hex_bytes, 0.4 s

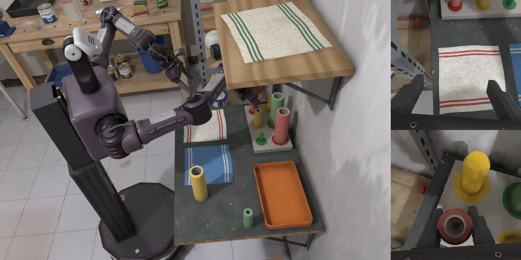R 176 1017 1131, 50 83 24, 44 0 -90, 33. L -134 890 1145, 56 83 -6, -11 0 -99, 85. Base. Camera 1114, -9 72 68, 99 12 0

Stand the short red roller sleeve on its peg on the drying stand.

7C7804863800800800C0180080080080080080039F800800800
